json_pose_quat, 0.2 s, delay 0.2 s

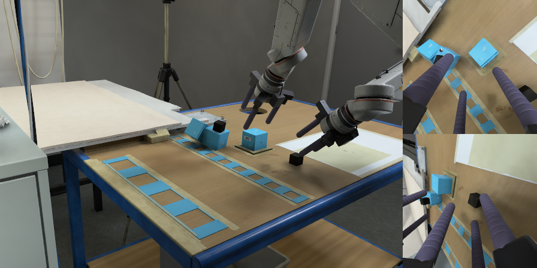R 582 -116 68, 70 1 -71, -33 -87 -35, 58. L 744 -52 123, 51 -8 -86, -49 -85 -21, 88. Camera -26 756 435, 74 -59 -32, -61 -79 3
{"right": {"position": [0.582, -0.116, 0.068], "rotation": [0.102, -0.896, 0.229, -0.367], "gripper": 0.058}, "left": {"position": [0.744, -0.052, 0.123], "rotation": [0.036, -0.924, 0.274, -0.265], "gripper": 0.088}}

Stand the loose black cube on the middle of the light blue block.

{"right": {"position": [0.591, -0.116, 0.059]}, "left": {"position": [0.708, 0.017, 0.135], "rotation": [0.002, -0.901, 0.312, -0.302]}}
